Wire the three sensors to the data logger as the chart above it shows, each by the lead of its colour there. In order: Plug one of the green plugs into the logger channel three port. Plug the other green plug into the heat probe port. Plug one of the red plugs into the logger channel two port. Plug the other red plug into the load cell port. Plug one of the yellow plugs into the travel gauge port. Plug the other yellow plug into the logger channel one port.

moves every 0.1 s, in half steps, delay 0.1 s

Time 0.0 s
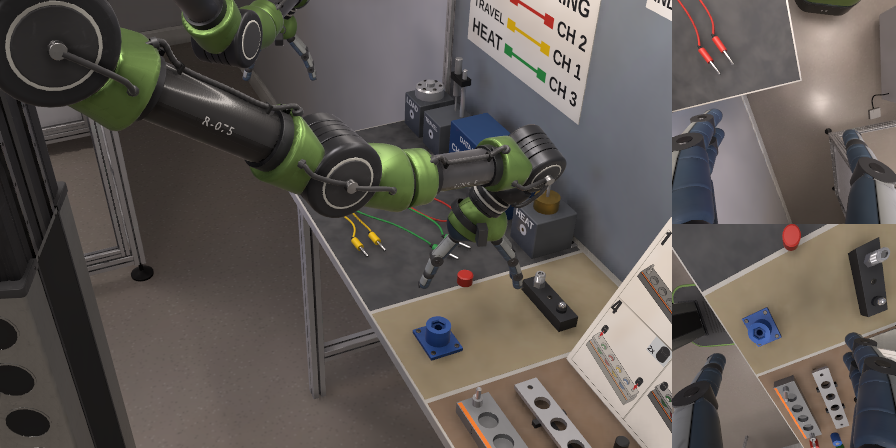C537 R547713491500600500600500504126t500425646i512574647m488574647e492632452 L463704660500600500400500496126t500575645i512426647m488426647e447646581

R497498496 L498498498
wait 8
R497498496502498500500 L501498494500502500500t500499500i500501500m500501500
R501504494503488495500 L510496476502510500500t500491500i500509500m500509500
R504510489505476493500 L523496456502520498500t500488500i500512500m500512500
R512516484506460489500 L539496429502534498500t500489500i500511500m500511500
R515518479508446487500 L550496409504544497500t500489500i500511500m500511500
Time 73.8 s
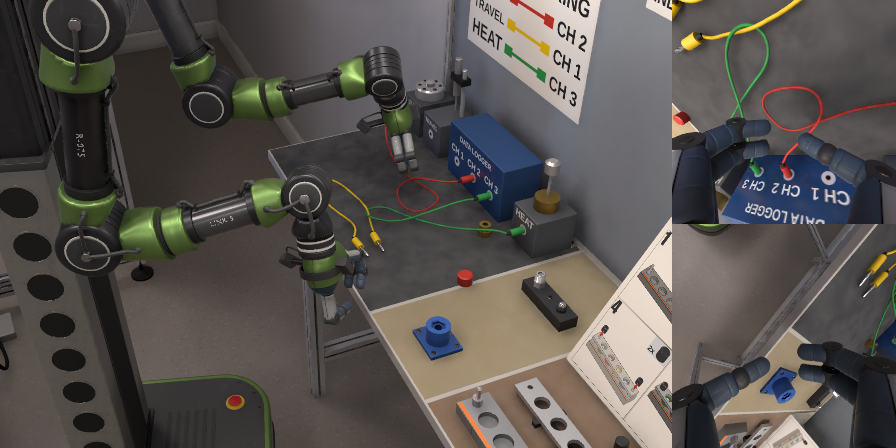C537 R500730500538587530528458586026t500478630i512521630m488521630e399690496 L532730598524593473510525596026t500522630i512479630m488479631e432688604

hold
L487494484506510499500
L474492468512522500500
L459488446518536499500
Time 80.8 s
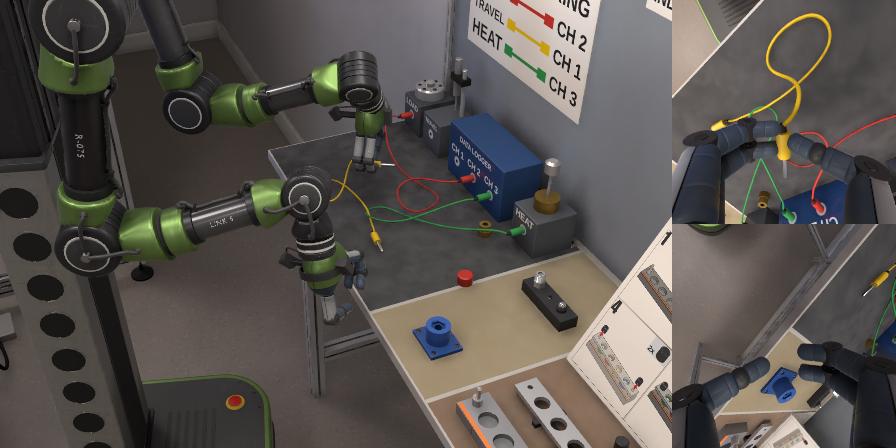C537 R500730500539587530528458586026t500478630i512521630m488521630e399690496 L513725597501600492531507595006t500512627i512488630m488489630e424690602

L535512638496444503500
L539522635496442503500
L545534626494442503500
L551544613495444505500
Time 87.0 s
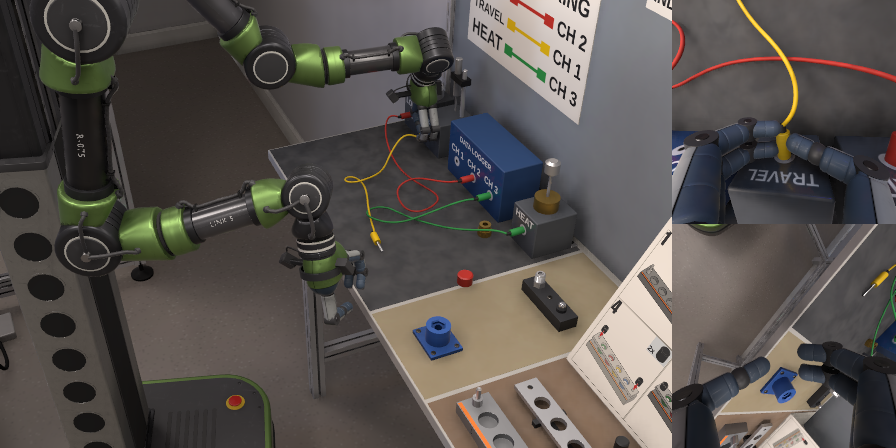C537 R500730500539587530528458586026t500478630i512521630m488521630e399690496 L543738642503599486478514596005t500511627i512488631m488489631e460673617

Lt500511503i500491500m500490500
Lt500512503i500490501m500490501
Lt500507502i500494501m500494501
L500498500t500502500m500498500
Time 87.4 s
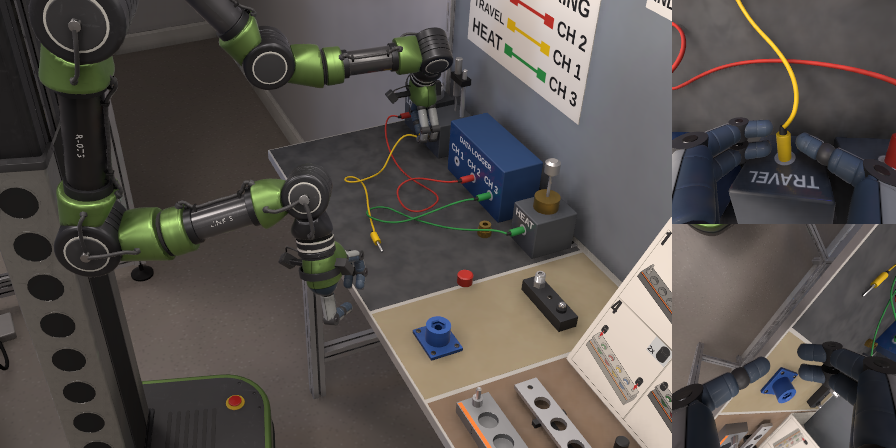C537 R500730500539587530528458586026t500478630i512521630m488521630e399690496 L543738641503599486478514596025t500522629i512480630m488480630e460674616

hold
L498494500t500499500
L494486501
L490476500
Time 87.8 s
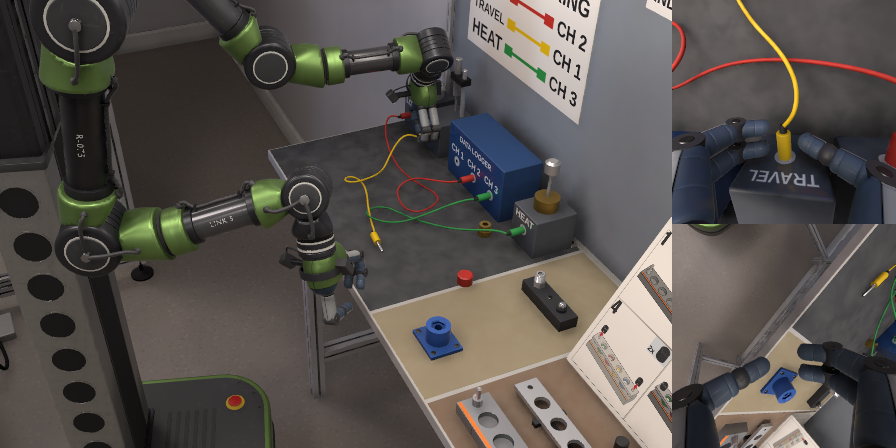C537 R500730500538587530528458586026t500478630i512521630m488521630e399690496 L543737642503599486478514596026t500522629i512479631m488479630e460674616

L488466498
L480458489502510500500
L471454474504526499500
L463458447506542497500
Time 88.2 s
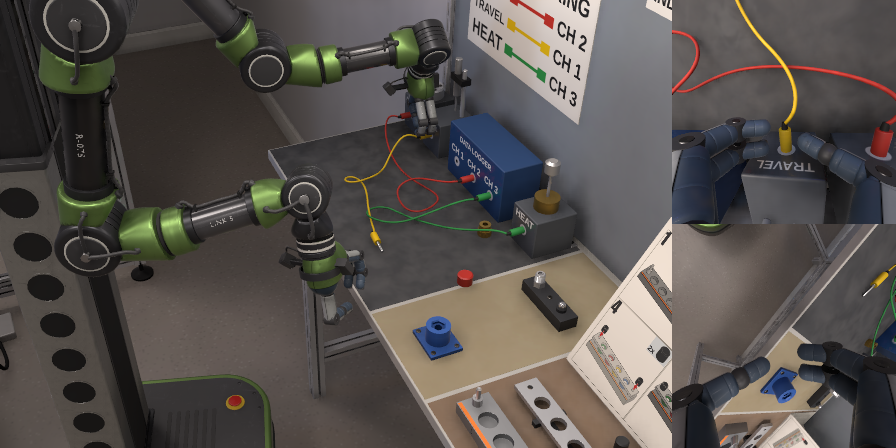C537 R500730500538587530528458586026t500478630i512521630m488521630e399690496 L540731640502599487483514598026t500522630i512479631m488479630e456676615

L457468414505554495500
L455478386507560495500
L454488372507562495500
L453492366508562497500
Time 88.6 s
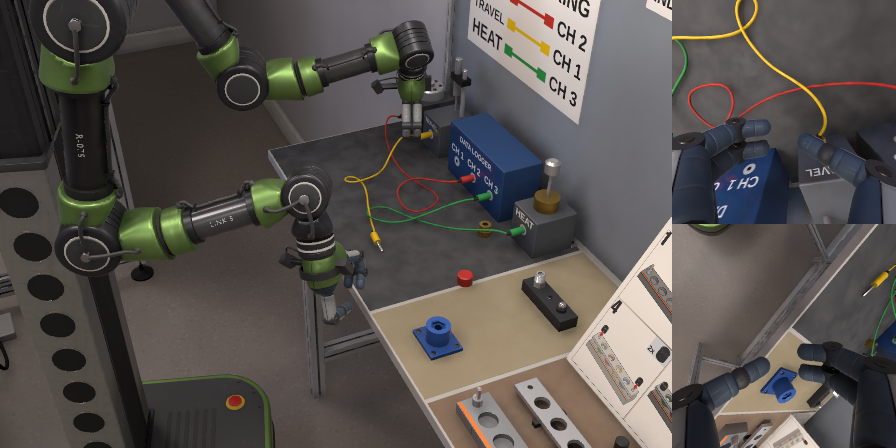C537 R500730500539587530528458586026t500478630i512521630m488521630e399690496 L534727627502599490511510599026t500522630i512479631m488479630e447682610

L453496362506562497500
L452498360506562497500
L454502360504562497500
L454506360504562497500
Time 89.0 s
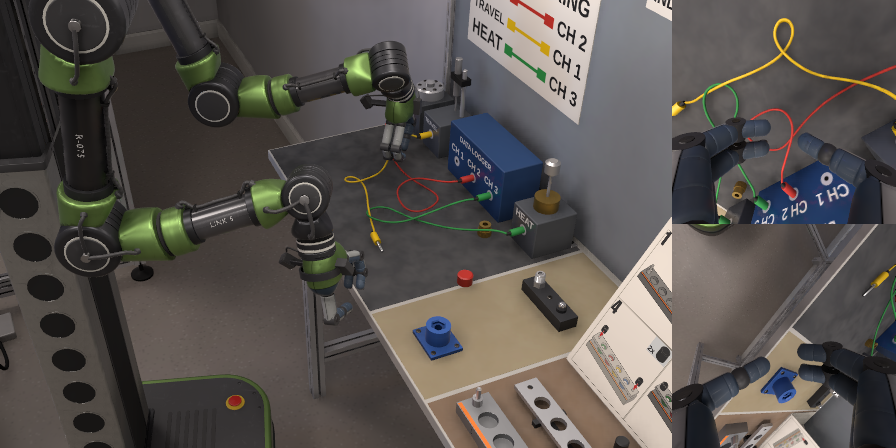C537 R500730500538587530528458586026t500478630i512521630m488521630e399690496 L527726604500600494545505589026t500522630i512479631m488479630e436687603

L455510362504562497500
L453512364504562497500
L453516366504562497500
L455520374504560497500
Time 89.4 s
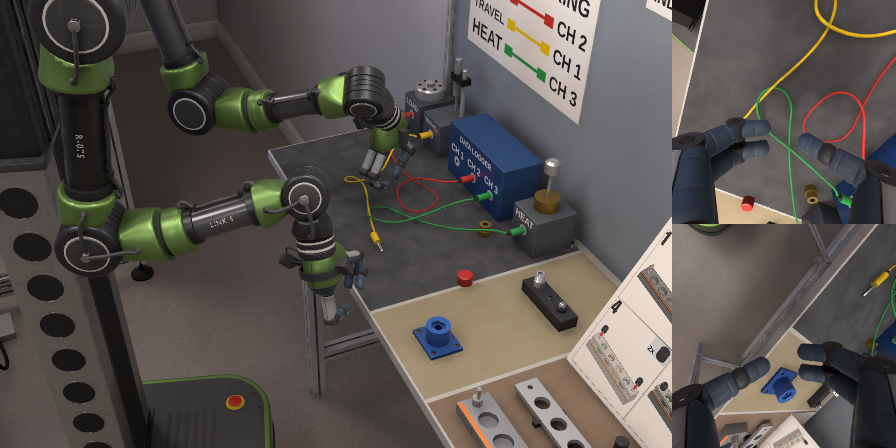C537 R500730500538587530528458586026t500478630i512521630m488521630e399690496 L519728581500600497573502568026t500522630i512479631m488479630e427689599

L457530386504558499500
L465538411504552499500
L476544439504544499500
L484540466502532500500
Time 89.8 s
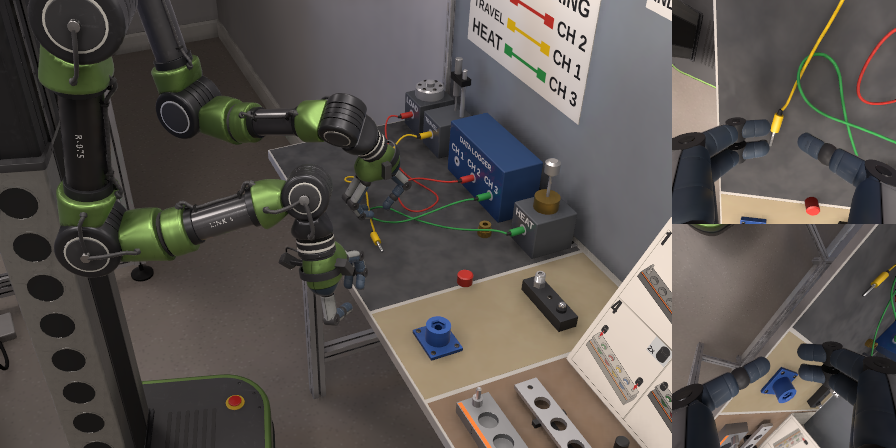C537 R500730500539587530528458586026t500478630i512521630m488521630e399690496 L513733563500600500591500541026t500522630i512479631m488479630e422690597

L491526485500520500500
hold
hold
hold
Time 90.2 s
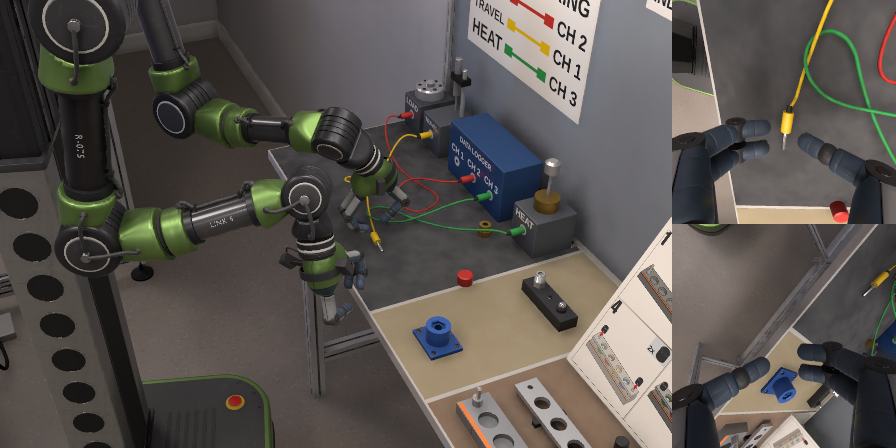C537 R500730500538587530528458586026t500478630i512521630m488521630e399690496 L512738560500600501595500530026t500522630i512479631m488479630e420690598

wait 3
L498498502
hold
hold
L499516506500502500500
L499532508500506500500
L500542510
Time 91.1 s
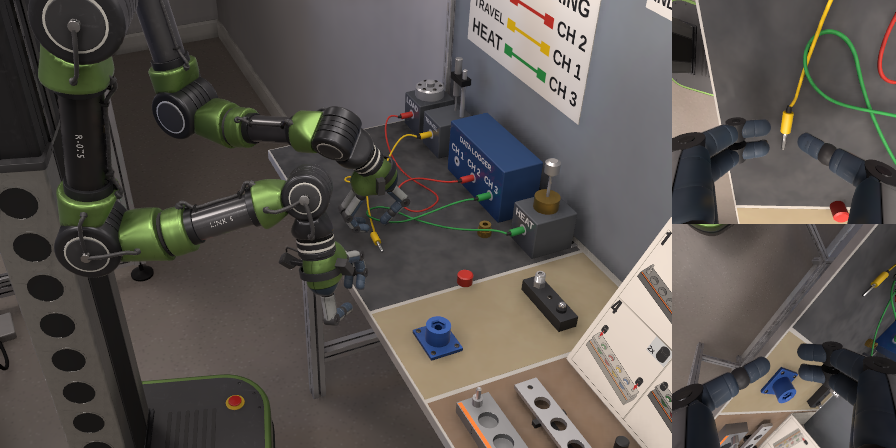C537 R500730500539587530528458586026t500478630i512521630m488521630e399690496 L512738560500600500596500530026t500522630i512479631m488479630e420690598

L499540508500506500500
L499534504
L496530503
hold
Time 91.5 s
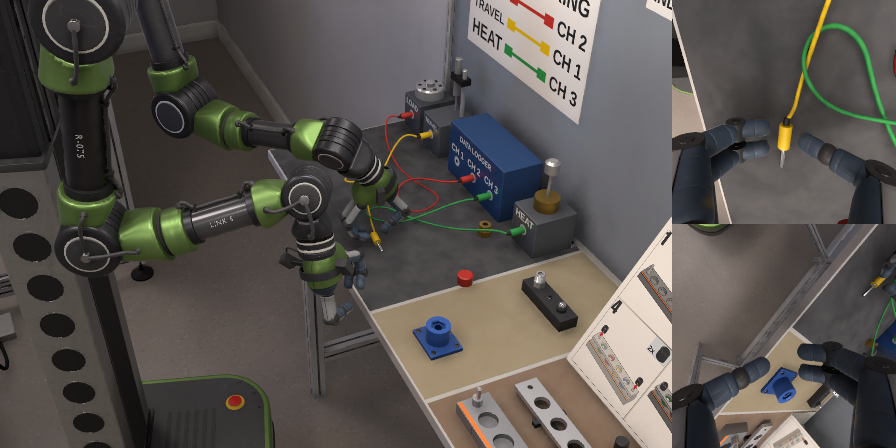C537 R500730500538587530528458586026t500478630i512521630m488521630e399690496 L512745562500600501596500526026t500522630i512479631m488479630e420690599

hold
L498502500
hold
Lt500495500i500505500m500505500
hold
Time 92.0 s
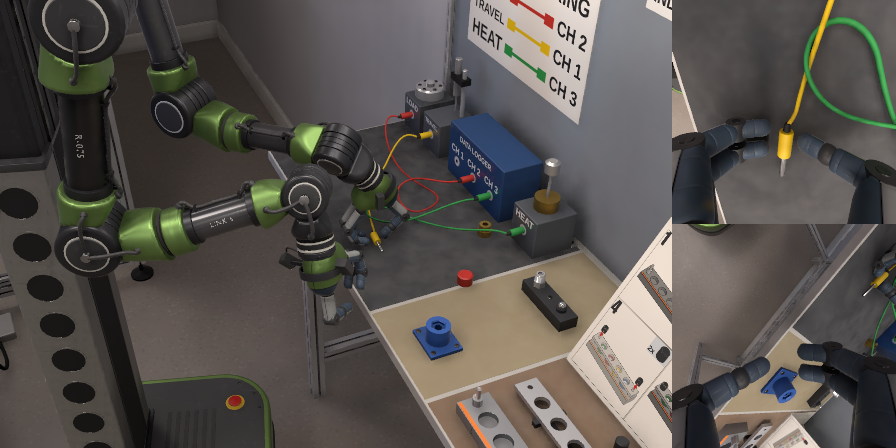C537 R500730500539587530528458586026t500478630i512521630m488521630e399690496 L512747562500600501597500526026t500522629i512479631m488479630e419690599

Lt500495500i500505500
Lt500495500i500505500m500505500
Lt500495500i500505500m500505500
Lt500495500i500505500
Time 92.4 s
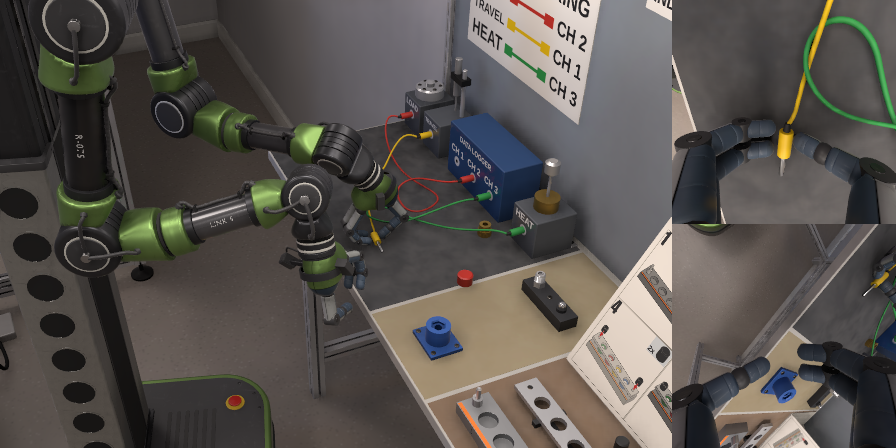C537 R500730500538587530528458586026t500478630i512521630m488521630e399690496 L512747562500600501597500526016t500517629i512484631m488484630e419690599

Lt500495500i500505500m500505500
Lt500499500i500501500m500501500
Lt500498499i500501499m500502499
Lt500496497i500503498m500503498
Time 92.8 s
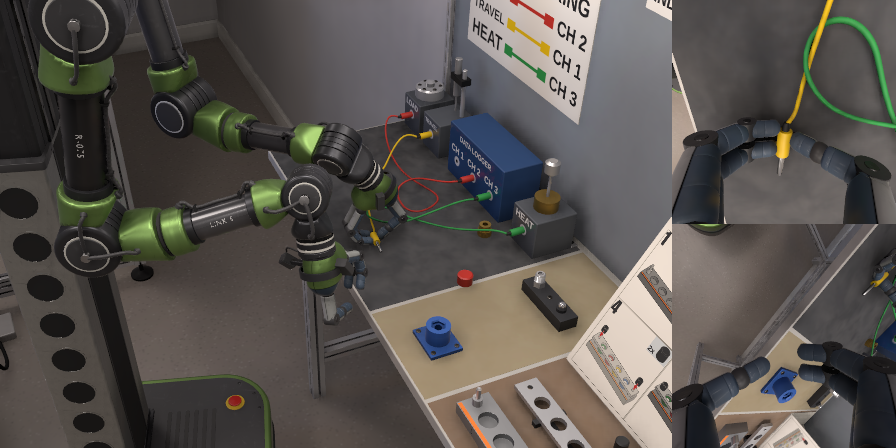C537 R500730500539587530528458586026t500478630i512521630m488521630e399690496 L512747562500600501597500526010t500514630i512488631m488487631e419690599

Lt500495497
L498498500t500495497i500504498m500504498
L498494502
L498490502
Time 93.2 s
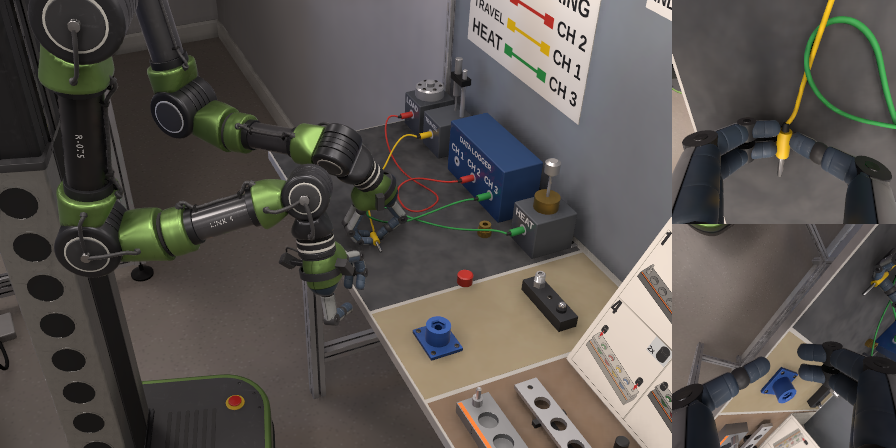C537 R500730500538587530528458586026t500478630i512521630m488521630e399690496 L512747562500600501597500526009t500514629i512488631m488487631e419690599

L500486502t500496498i500503498
L498480500t500497499m500503499
L500472500
L498466500i500502499
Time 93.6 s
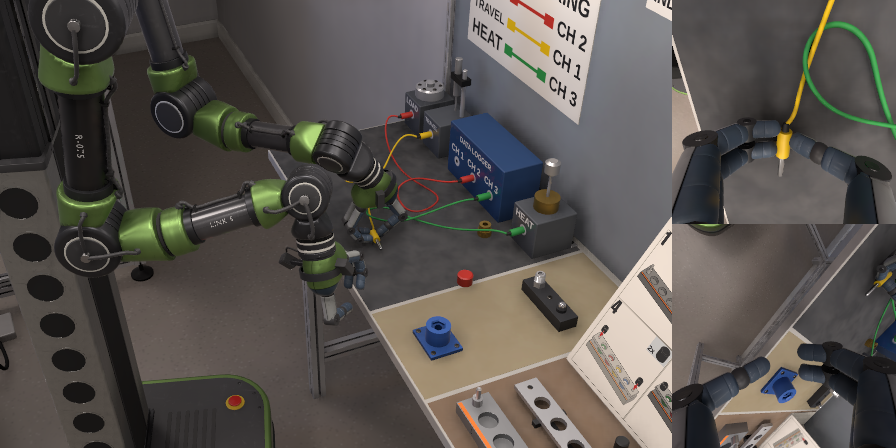C537 R500730500539587530528458586026t500478630i512521630m488521630e399690496 L512745562500600501597500526009t500514629i512488630m488487631e419690599

L498464500
L498466500
L498474500
hold
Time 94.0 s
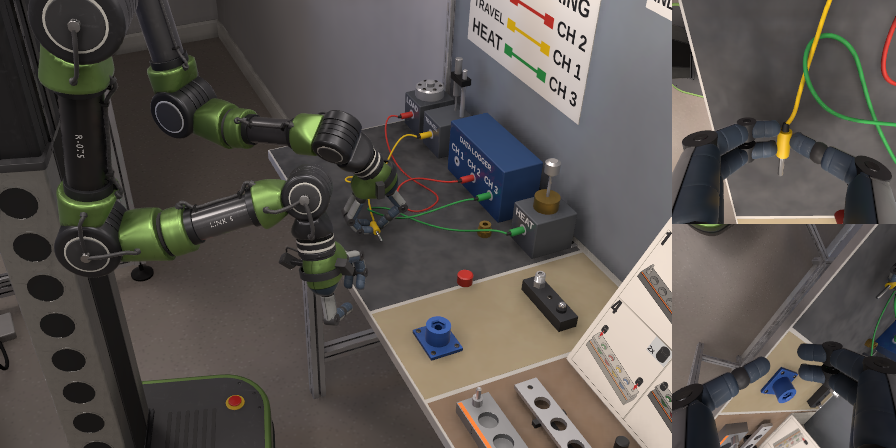C537 R500730500539587530528458586026t500478630i512521630m488521630e399690496 L512740562500600501597500526009t500514629i512488630m488487631e419690599

hold
hold
hold
L501470504498488498500t500494497i500504498m500504497
L503440508497474496500t500491495i500507497m500507496
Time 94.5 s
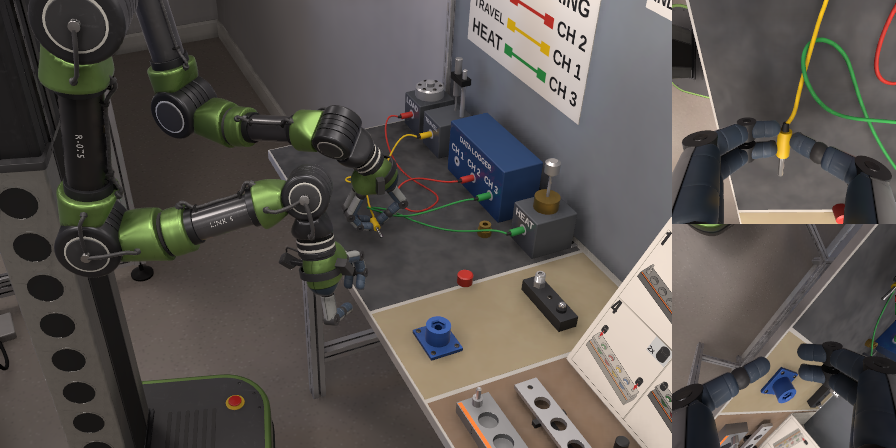C537 R500730500538587530528458586026t500478630i512521630m488521630e399690496 L512738562500600501597500526009t500514629i512488630m488487631e420690599

L511404514495462497500
L518384521495456497500
L527370530496452499500t500491495i500508496m500508496
L533368539496448499500t500490494i500509495m500509496
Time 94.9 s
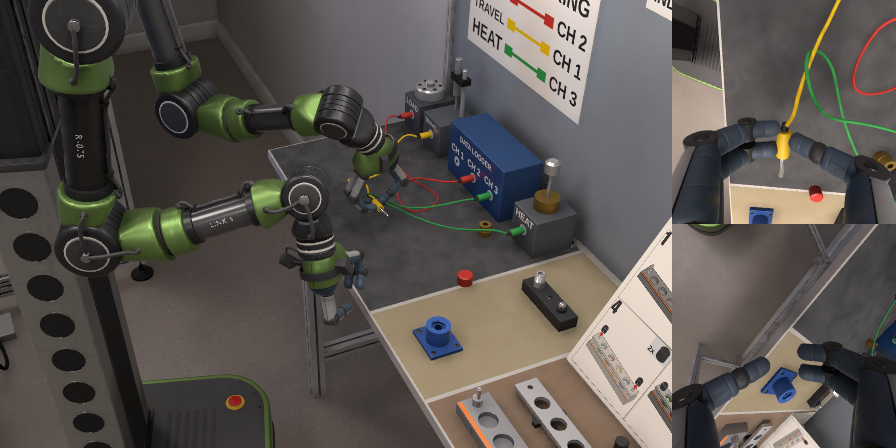C537 R500730500539587530528458586026t500478630i512521630m488521630e399690496 L513726564502600498590499543007t500513629i512488630m488488630e423689597

L541374554494442499500t500489493i500510495m500509495
L548384567494438499500
L552408581492432499500m500509495
L553434588492428499500
